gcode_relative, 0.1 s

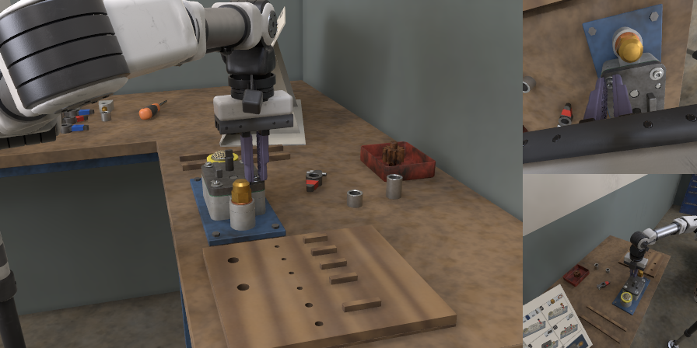R 572 -42 78, 0 0 -100, -100 -1 0, 10. Base. Camera 400 -822 383, 21 91 -36, 97 -24 -3

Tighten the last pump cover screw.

G91 G1 X0.0 Y0.0 Z0.0 A0.0 B0.0 C0.0 S24.6
